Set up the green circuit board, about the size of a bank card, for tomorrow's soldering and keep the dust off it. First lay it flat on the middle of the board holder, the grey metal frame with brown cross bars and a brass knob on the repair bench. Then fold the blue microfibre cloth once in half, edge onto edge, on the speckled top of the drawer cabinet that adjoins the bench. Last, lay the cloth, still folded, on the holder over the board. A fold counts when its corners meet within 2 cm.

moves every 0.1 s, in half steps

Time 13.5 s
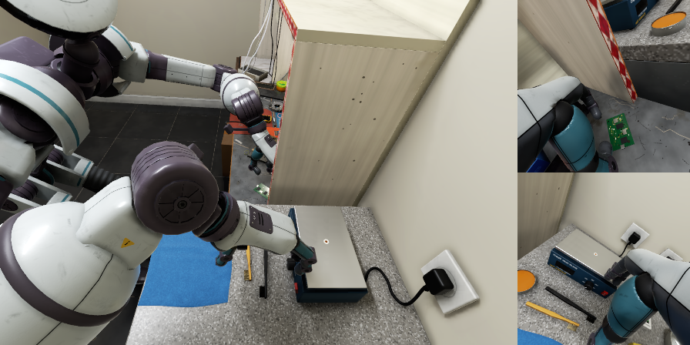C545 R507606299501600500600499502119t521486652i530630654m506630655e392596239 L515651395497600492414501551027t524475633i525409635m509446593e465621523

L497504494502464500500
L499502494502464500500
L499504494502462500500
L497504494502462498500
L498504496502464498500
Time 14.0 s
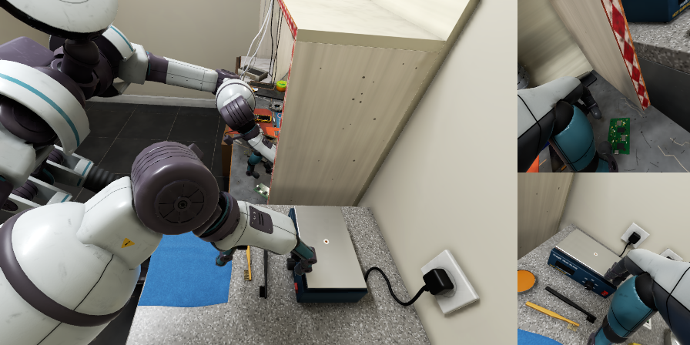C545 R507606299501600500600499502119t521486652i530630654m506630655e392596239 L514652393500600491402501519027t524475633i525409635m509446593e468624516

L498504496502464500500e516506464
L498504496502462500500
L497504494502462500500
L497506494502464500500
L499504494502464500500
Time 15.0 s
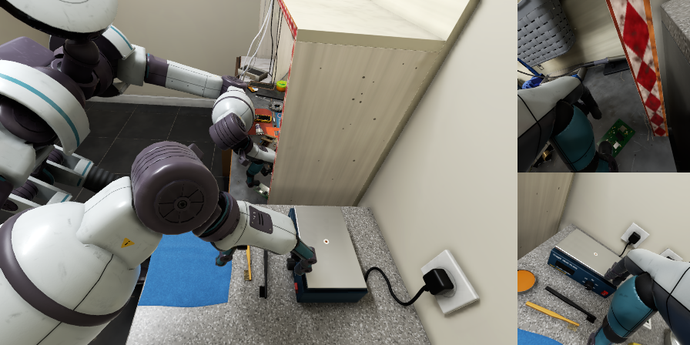C545 R507606299501600500600499502119t521486652i530630654m506630655e392596239 L514654391505600492412501452027t524475633i525409635m509446593e477623496

L499502494502464500500e537408470
L500500496502462500500e537394470
L500500498500462500500e529404469
L500500498500464502500e522418465
L500508496500472502500e516434466
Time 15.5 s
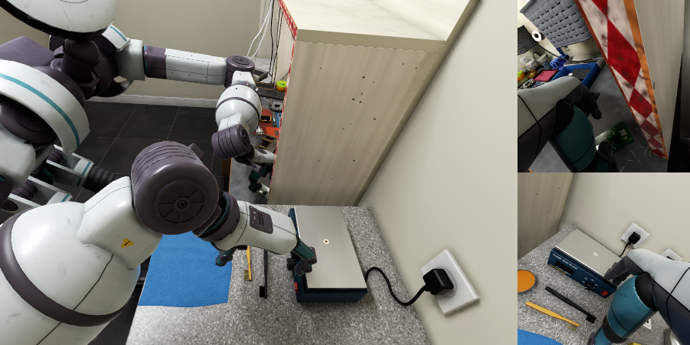C545 R507606299501600500600499502119t521486652i530630654m506630655e392596239 L514655391508600494433501426027t524475633i525409635m509446593e485600488

L499524494500484502500e511454473
L499532492500494500500e506470481
L500532496e503482490
L502524500500500500500e503484490
L500524500e503486492
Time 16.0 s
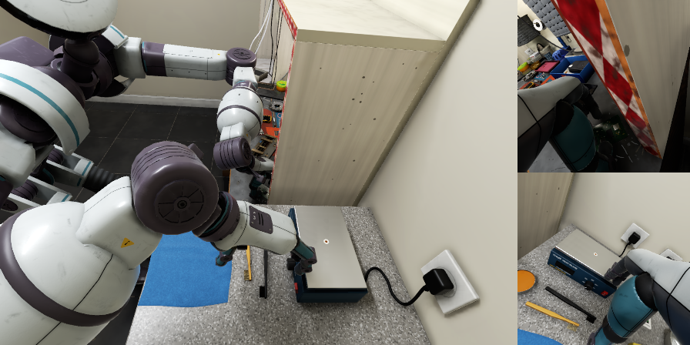C545 R507606299501600500600499502119t521486652i530630654m506630655e392596239 L514663390508600495436501423027t524475633i525409635m509446593e486592484

L500518500e502490496
L500510500
hold
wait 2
Lt500497501i500503501
Lt500495501i500505501
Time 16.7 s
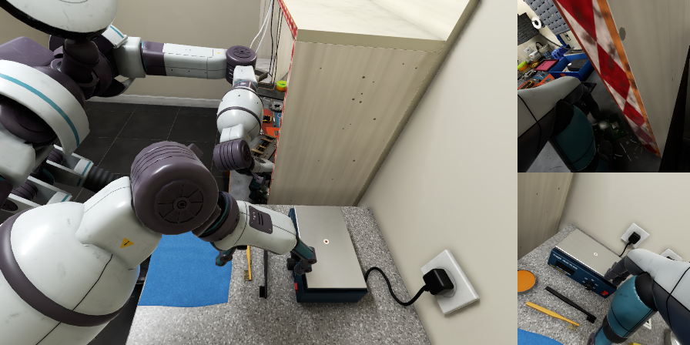C545 R507606299501600500600499502119t521486652i530630654m506630655e392596239 L514664390508600495436501423027t524475633i525409635m509446593e487590483

Li500505500
Lt500496500i501505500
Lt500501500i500501500
Lt500498499i500503499m500500497
Li500504499m500501496
Lm500501496
Lm500500496
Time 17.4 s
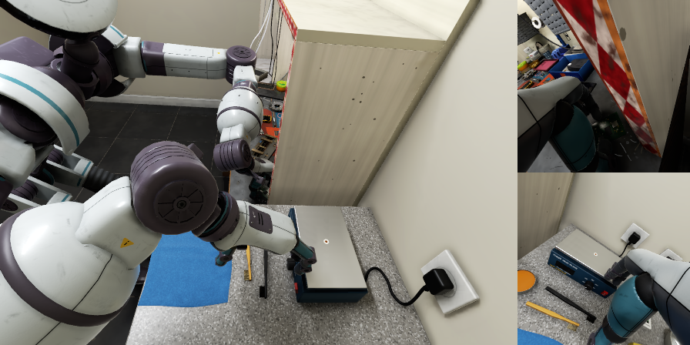C545 R507606299501600500600499502119t521486652i530630654m506630655e392596239 L514664390508600495436501423023t524472633i525412635m509447589e487590483

Lm500500496
hold
L500506500m500500496
L500504500e502486496
L500500500e502474496
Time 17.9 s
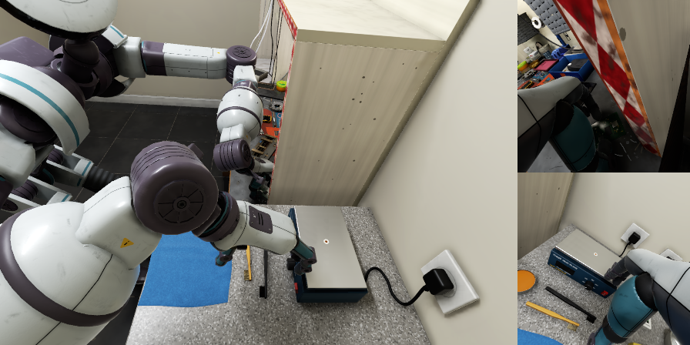C545 R507606299501600500600499502119t521486652i530630654m506630655e392596239 L514664390508600495436501423023t524472633i525412635m509446583e487589483

L500494500m500499498e501468494
L500486500e501472494
L500482500m500499498e500482500
L500484502e500488500
L500482502
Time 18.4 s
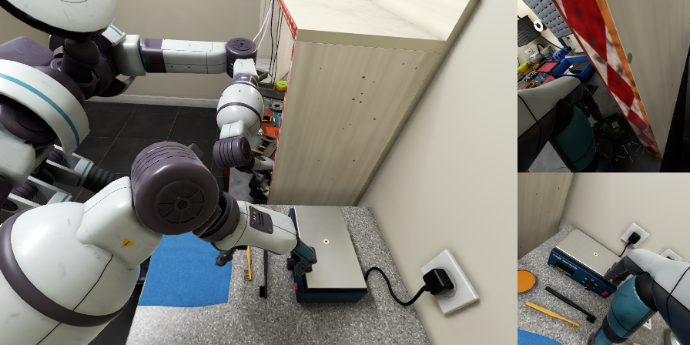C545 R507605299501600500600499502119t521486652i530630654m506630655e392596239 L514661390508600495436501423023t524472633i525412635m509445581e487583482

L501478508500504500500e497476512
L500464518500510500500e494446521
L500452532500520500500e487426544
L497448549500528502500e478434573
L500452558500534502500e470448592
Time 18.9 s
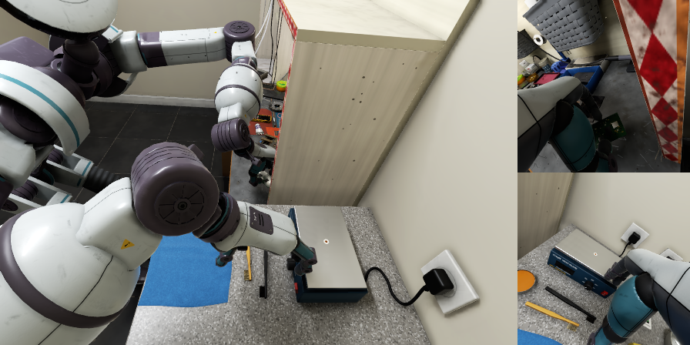C545 R507605299501600500600499502119t521486652i530630654m506630655e392596239 L514651396507600494427501432023t524472633i525412635m509445580e484569492

L500474558500536502500e468472594
L502488554500536500500e466482592
L500500554500536500500e464504591
L500500554498536500500e458516595
L500502558498536502500e452512596
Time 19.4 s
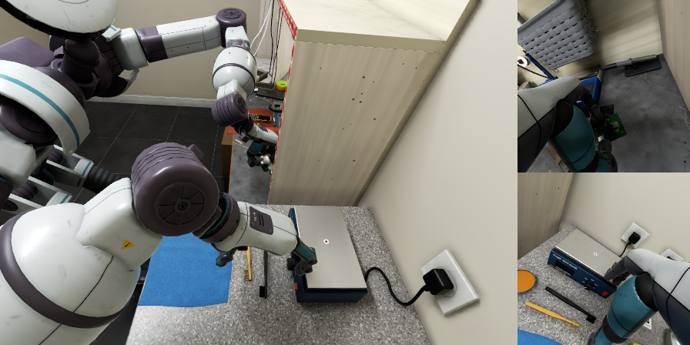C545 R507606299501600500600499503119t521486652i530630654m506630655e392596239 L514647410505600493408501460023t524472633i525412635m509445580e475567516

L501500560498536500500e446506595
L500500558498536500500e442500591
L498502557500536500500
L500502558500536500500
L500504558498536500500
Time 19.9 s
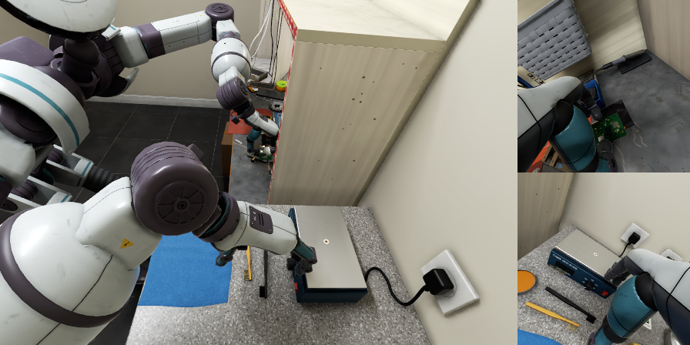C545 R507606299501600500600499503119t521486652i530630654m506630655e392596239 L513647425502600492400501492023t524472633i525412635m509445580e460568539

L500502558498536500500e428504580
L500502558498538502500e429502570
L500502558498538502500e430502562
L502502558498536502500e434502556
L502502556498534500500e439502547
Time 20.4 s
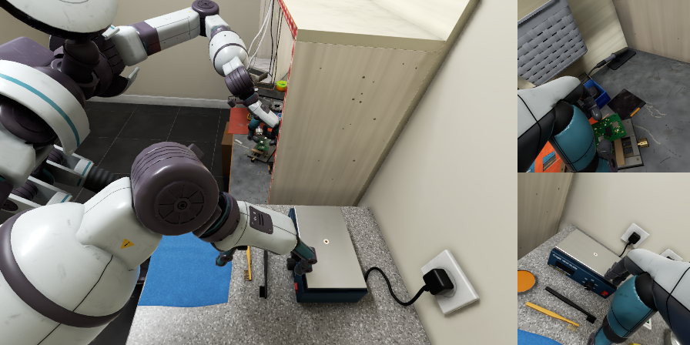C545 R507605299501600500600499502119t521486652i530630654m506630655e392596239 L513648441499600492403501526023t524472633i525412635m509445580e442568556

L500502550498530500500
L500500540498524500500
L501500526498516502500
L501500510500508502500
hold
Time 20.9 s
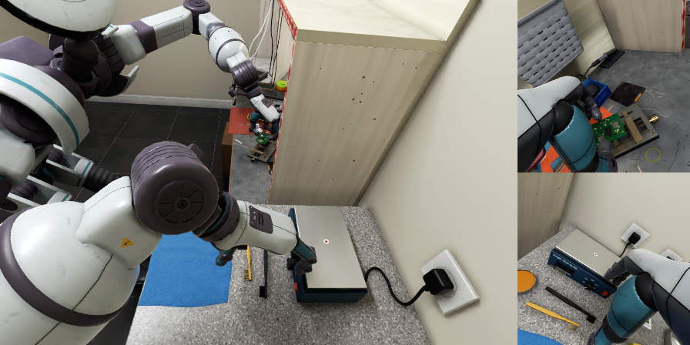C545 R507606299501600500600499502119t521486652i530630654m506630655e392596239 L513648449497600492410501544023t524472633i525412635m509445580e433569563

hold
hold
L502520500502502498500
R500500500 L504538498506504497500
L504542496506502497500e519510488
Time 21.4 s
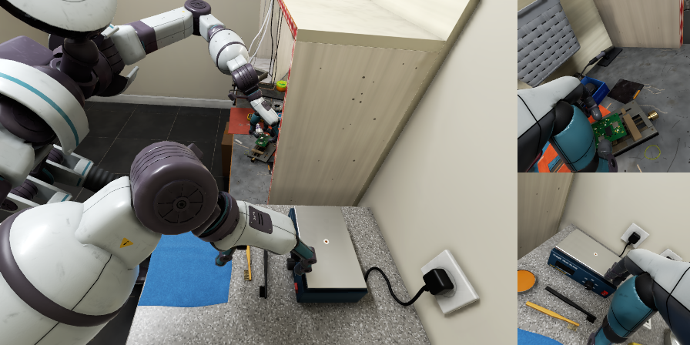C545 R507606299501600500600499502119t521486652i530630654m506630655e392596239 L514652449498600494411501545023t524472633i525412635m509445580e435571562

L504532496504502498500
L500524498
L500518500
L500516500
L500514500
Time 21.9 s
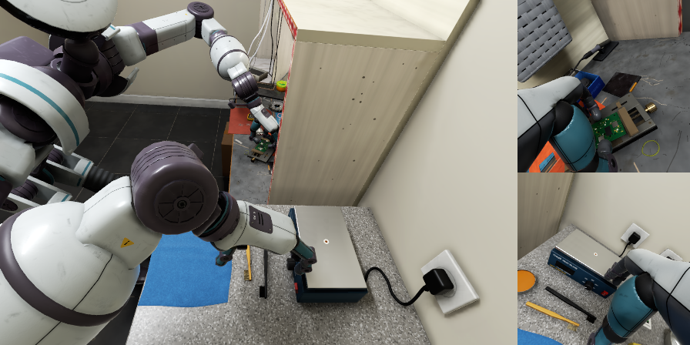C545 R507606299501600500600499502119t521486652i530630654m506630655e392596239 L514658449499600495411501546023t524472633i525412635m509445580e437573561

L500508500
Lt500497499i501505499
hold
Lt500497499
L500502500i500503499
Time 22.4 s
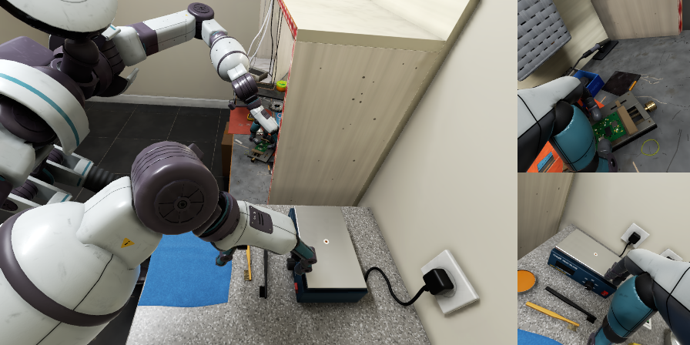C545 R507606299501600500600499502119t521486652i530630654m506630655e392596239 L514659449499600495411501546021t524471633i525414635m509445580e437573561

Lt500499500i500501500
Lt500501500i500499500
Lt500502500
Li500499500
Lt500502500i500498500
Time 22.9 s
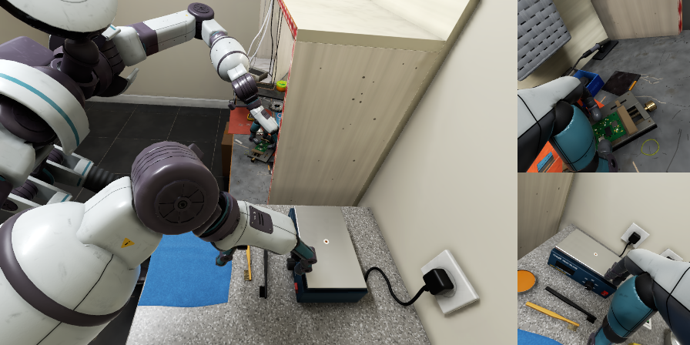C545 R507606299501600500600499502119t521486652i530630654m506630655e392596239 L514659449499600495411501546023t524473633i525414635m509445580e437573561

Lt500504500i499496500
Lt497507505i498491504m500501504
Lt498505504i498490505m500500507
L500502500502500500500t498505505i498491504m500500508
Lt500505504i499494503m500500507
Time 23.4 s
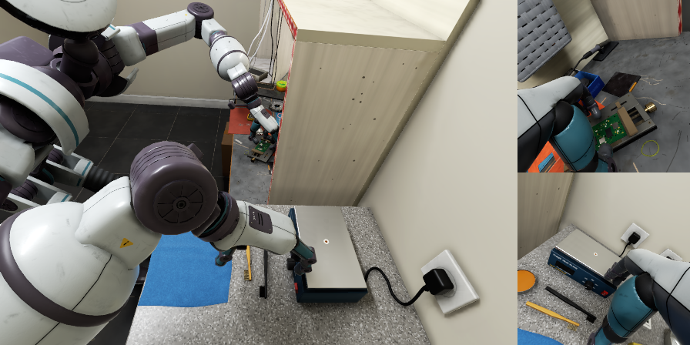C545 R507606299501600500600499502119t521486652i530630654m506630655e392596239 L514658449499600496411501546032t522477636i524405638m509446587e437573561

L500504502t500505503i499495502m500500505
L500500502
L500496502t499505502i499498500m500500502
L500490502i500501500
L500478500t501500499i501504499
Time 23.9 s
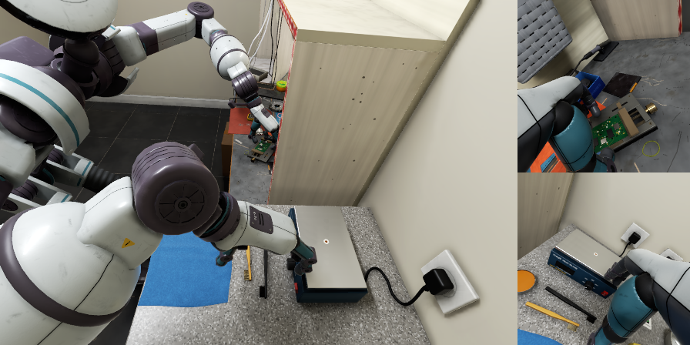C545 R507606299501600500600499502119t521486652i530630654m506630655e392596239 L514657449499600496411501546038t522482640i523401640m509446593e436572561

L500468500t502497497i501504499e494480503
L500464500t502496497e494476503
L500464500
L500476500
hold
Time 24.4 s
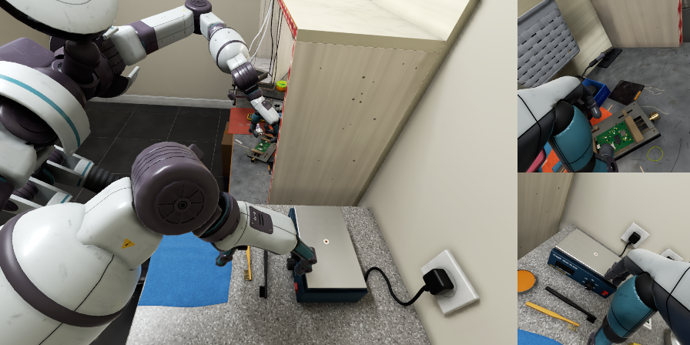C545 R507606299501600500600499502119t521486652i530630654m506630655e392597239 L514649449499600496411501546033t524478637i524405639m509446593e435568561

hold
hold
R500494500e498492500 L500494498e497528506
R498480500e498482500 L508458499500500496500e489562513
R498462500e502478502 L518418502499500490500e485574512
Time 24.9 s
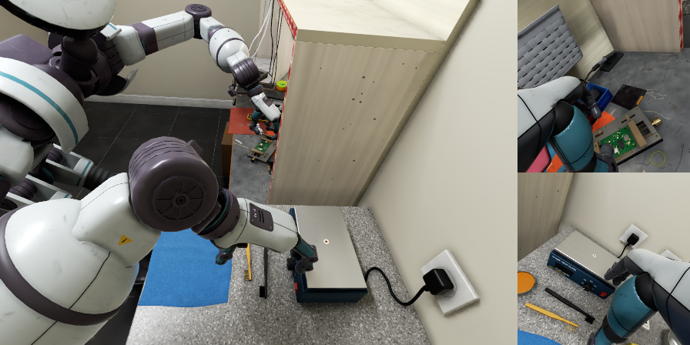C545 R507603299501600500600499502119t521486652i530630654m506630655e392595239 L516643448501600496411503546032t524478637i524405639m509446593e434574563

R498452500e511480505 L519404504501500490500e487570506
R500452500e511476507 L510424501e491566495
R502462500e505472506 L498466498500500500500e492572487
R502478502e500478504 L488518499499500508500e488592483
R502494502 L480552500499500510500e486598481
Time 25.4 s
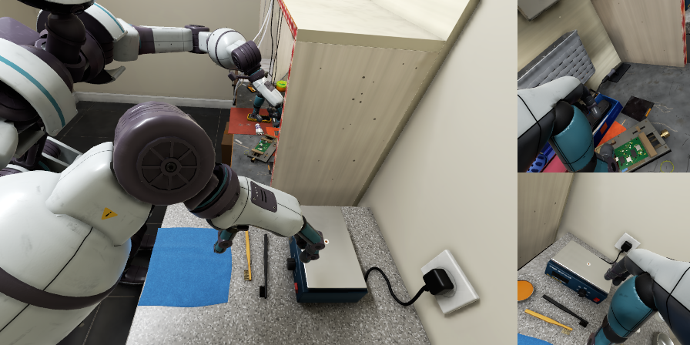C545 R507593299501600500600499502119t521486652i530630654m506630655e394588241 L516632449501600496411503546032t524478636i524405639m509446593e431592561

L484548500501500508500e491568489
hold
L500498498
hold
Lt500500501i500500501
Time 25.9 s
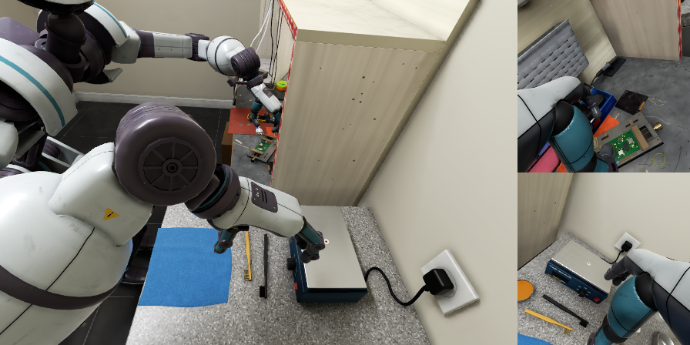C545 R507593299501600500600499502119t521486652i530630654m506630655e394589241 L514636449499600496411501546032t524478637i524405639m509446593e430601560

Lt500505506i498494507
Lt500516514i497481514
Lt498527515i498476513
Lt498527508i500476505
Lt501518501
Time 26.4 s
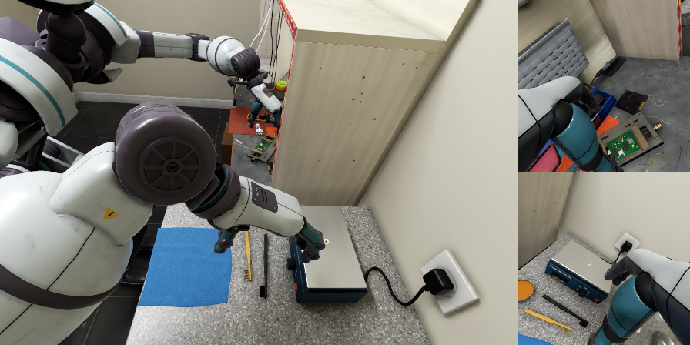C545 R507593299501600500600499502119t521486652i530630654m506630655e394589241 L514636449499600496411501546078t522508653i521374653m509446593e430601560

Lt499507499i500493499
Lt499504499
hold
hold
Rm500499500
Ri498500500m500485501
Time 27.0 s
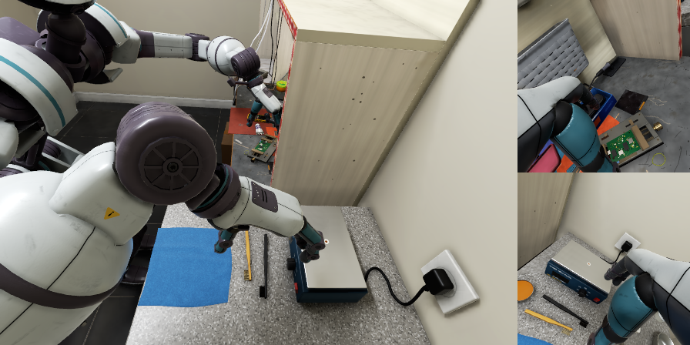C545 R507593299501600500600499502119t521486652i530630654m506629655e394589241 L514637449499600496411501546086t522514652i521370653m509446593e430601560

Ri495500500m500447484
Ri493500499m502431455
Ri494500499m503448446
Rm502479462
hold
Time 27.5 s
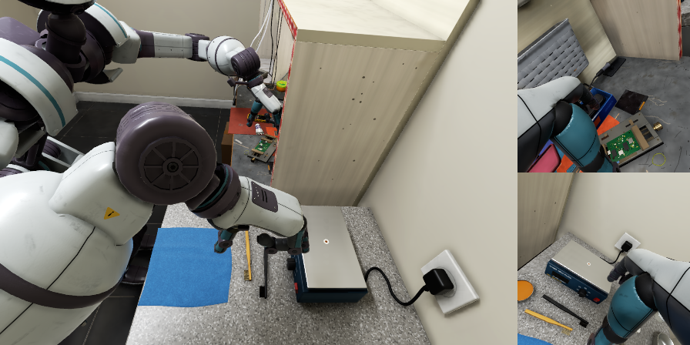C545 R507593299501600500600499502085t521486652i522629653m508555600e394589241 L514637449499600496411501546086t522514652i521370653m509446593e430601560

Rm500499492
Rm500500494
hold
hold
R492504497502500502500t500503501i500490502 L488490479498498502500t499492501i500503501
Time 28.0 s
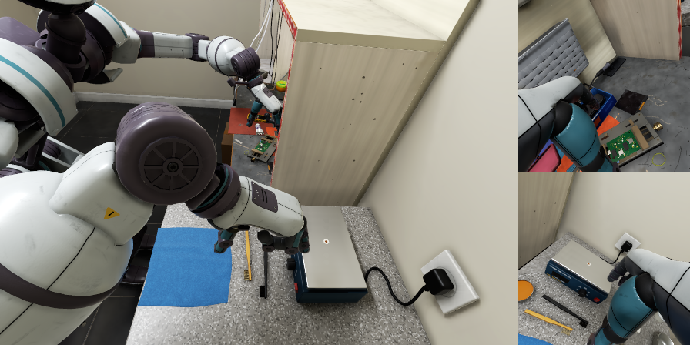C545 R507593299501600500600499502085t521486652i522629653m508554593e394589241 L514636449499600496411501546085t522514652i521370653m509446593e430601560

R483508496504500504500t500506501i500486502 L475480456498494502500t499488502i500506502
R477510494506500503500t500509501i500486501 L465472435498492502500t500487501i500509502
R473512495509498505500t500510500i500489500e467492494 L457468424498490502500t500488500i500510501
R469514495509498505500t500510500i500490500e482542504 L453464417498490504500t500489500i500510500
R465520494509498507500t500510500i500489500e489576509 L452462413498490504500t500490500i500510500
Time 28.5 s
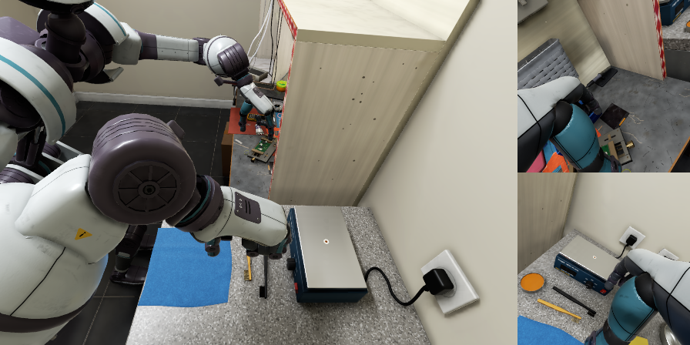C545 R500596298497600506600503504060t522501653i522607654m508554593e387588239 L503628430497600493408500538058t521494653i521386655m509446593e440602552

R461520490509500507500t500511500i500489500 L454462411498488504500t500490500i500510500
R459520490509500507500t500511500i500489500e481562510 L450464411496488504500t500489500i500510500
R457518493507498505500t500511500i500495500e479556512 L450460413496490504500t500490500i500510500
R457518493505498508500t500511500i500495500 L450462413498490504500t500491500i500510500
R457520493507500507500t500511500i500496500 L454464411498488504500t500499500i500510500e574486405
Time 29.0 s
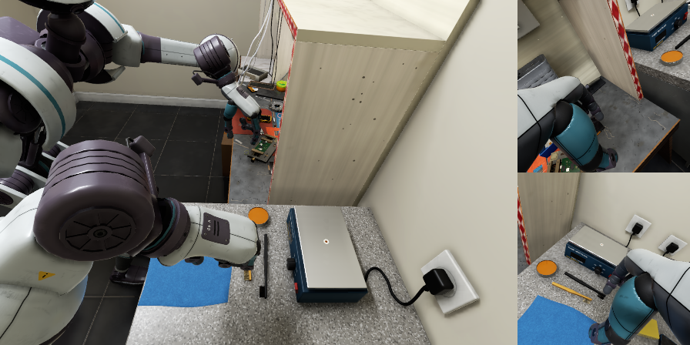C545 R489601296492599513600508505036t522518653i522595654m508554593e382606243 L490618407494599490404497529034t521479653i521402655m509446593e459602532

R459522490507500507500t500504500i500493500m500500499 L458468408498488504500t500499500i500505500e571484398
R457522493507498505500t500498500i499500500m500500501 L459470406498490504500t500498500i500504500e567480394
R457518493505498506500t499500500i499500500m500500501 L459474404496490504500e563448400
R461518494505498506500t500502500i500498500 L463478401496488504500t500497499i501506499m500500499e560412409
R463516494505500506500t501514498i502486498m500500497 L469480401496486504500t500499500i500501500m499500500e554402405
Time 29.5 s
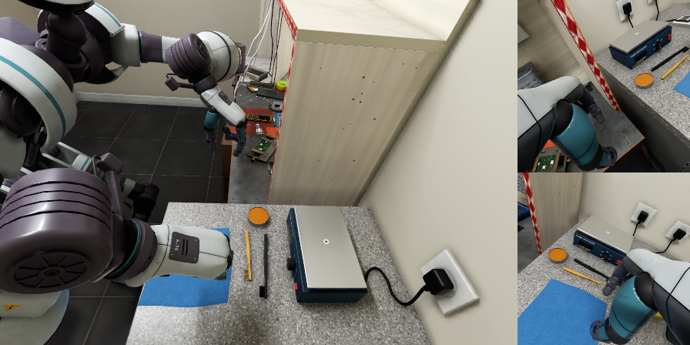C545 R478607295488597519599511506031t521522653i522591655m508554593e377621248 L480611382492599486402494518028t521476653i522410654m509446592e476591506

R467516494504500504500t500501500i500500501m501500500e477524511 L473486398496486504500e541412399
R473514495504500504500t500500501i500504500m500500501e472512505 L474490396496486504500m500500501e535414398
R477510496502498504500i499507501e474500501 L476492396494486505500e527414396
R484508498t500499500e478496498 L481496398494486505500e519426395
R490504499502500502500e486496498 L483498397494486505500e512434394
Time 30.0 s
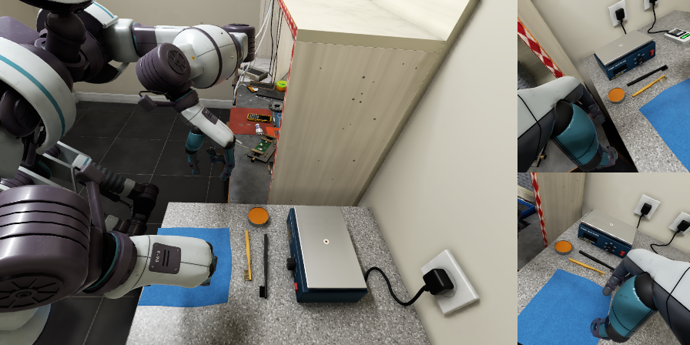C545 R471610294485597521599514507029t521524653i522592655m508554593e370624249 L474610354489598482401490505030t521477653i522408655m509446593e485568479

L484498395494486505500e506442395
L485498397494486503500e500460391
L483498401496488502500e494466394
L485498419496490502500e491458418
R500500500e498502500 L489500439496492502500e487448441
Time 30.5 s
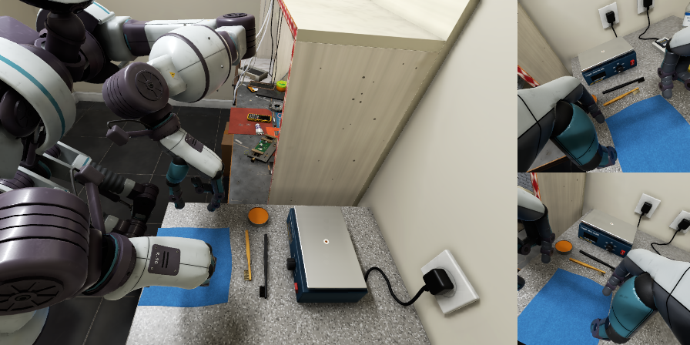C545 R471610293485596522599514507029t521523653i522592655m508554593e370624249 L469610330488597478401486494030t521477653i522408655m509446593e485556452

Re500502500 L494500466e491464471
Le497482492
hold
hold
hold
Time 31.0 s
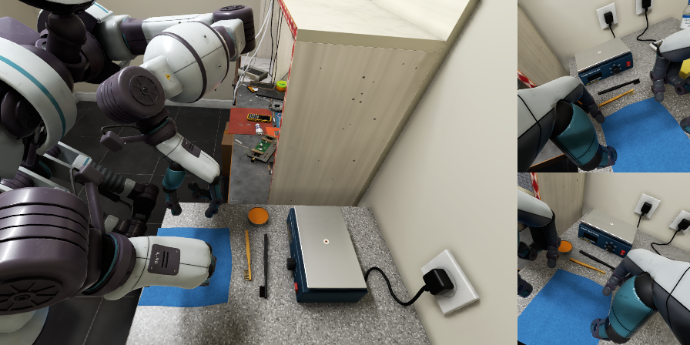C545 R471610294485596522599514507029t521523653i522592655m508554593e370624249 L469610327488597477401486494030t521477653i522408655m509446593e484551448

hold
R496526498499500494500 L494526497499500494500
R492552497500500486500 L487554495501500488500
R485568496502500482500 L481572494502500484500
R487564493502500484500 L481572492502500482500e500542466
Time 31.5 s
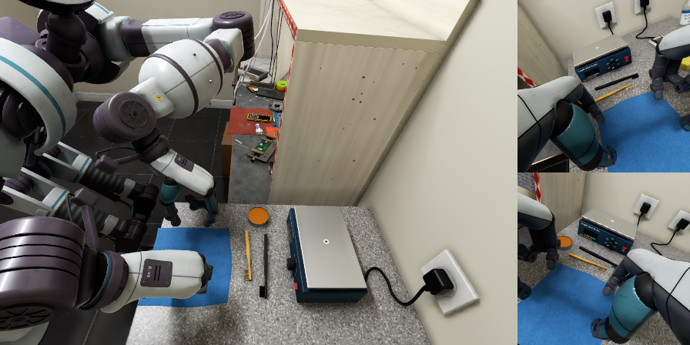C545 R470620293494597523600504507029t521523653i522592655m508554593e363636256 L467621326496597478400495494030t521477653i522408655m509446593e484554444

R490552497501500488500 L487558495500498486500e504560477
R496536500 L494542499e502554486
R500528502 L498532500500500498500e501540494
R500526500 L498528500e502536500
R500516498 L498516498e500524498
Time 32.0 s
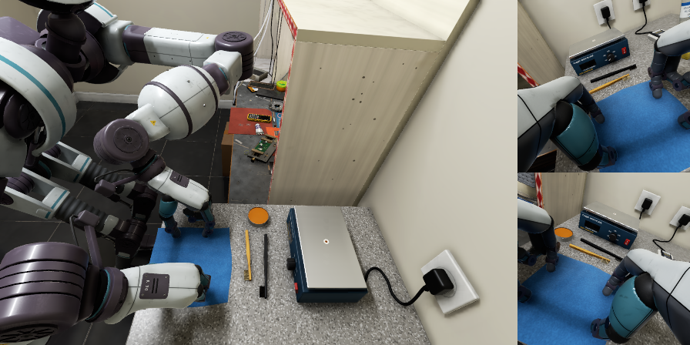C545 R469629292498597523600501507029t521523653i522592655m508554593e356646264 L465630325501597477400499493030t521477653i522408655m509446593e484567441

L500506500
hold
hold
R500502500 Lt500499500
R500504500t500502500i500498500 Lt500498500i500502500
R502504500 L502504500t500496499i500505499m500500499
